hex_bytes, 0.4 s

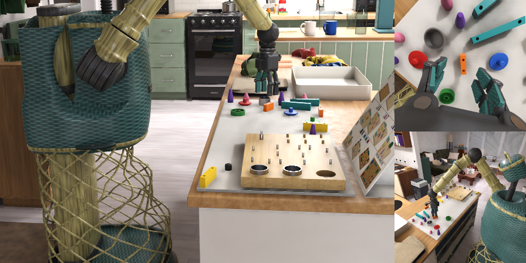R 273 468 2053, 0 100 -1, 49 -1 -87, 66. Base. Camera 562, -1 30 95, 100 2 0

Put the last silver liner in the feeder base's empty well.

9E94C883180080080068E800800800
